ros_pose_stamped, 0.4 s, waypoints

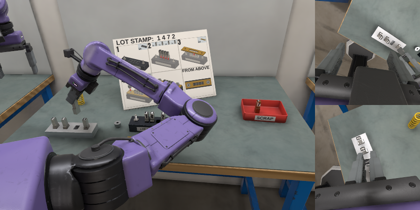R 504 -160 148, 36 53 -77, 83 -56 0, 14. L 557 -6 249, 0 0 -100, 0 -100 0, 94. Camera -242 -290 519, 84 -19 -52, -25 -97 -5
right_pose: {position: {x: 0.5043, y: -0.1596, z: 0.1475}, orientation: {x: -0.829, y: -0.442, z: -0.302, w: 0.161}}
right_gripper: {position: 0.0141}
left_pose: {position: {x: 0.5567, y: -0.0060, z: 0.2490}, orientation: {x: 1.000, y: 0.000, z: 0.000, w: 0.000}}
left_gripper: {position: 0.0940}

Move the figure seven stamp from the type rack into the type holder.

right_pose: {position: {x: 0.4968, y: -0.2124, z: 0.1554}, orientation: {x: -0.916, y: -0.207, z: -0.334, w: 0.076}}
right_gripper: {position: 0.0000}
left_pose: {position: {x: 0.5566, y: -0.0061, z: 0.2490}, orientation: {x: 1.000, y: 0.000, z: 0.000, w: 0.000}}
